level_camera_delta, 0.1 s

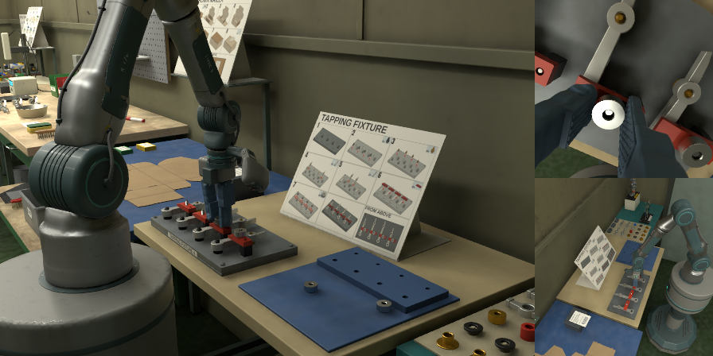R -113 494 1346, 0 100 0, 70 0 -71, 26. Base. Camera 560, -1 28 96, 100 3 0

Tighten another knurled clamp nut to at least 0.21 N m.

R499500498500513500474 B500500500
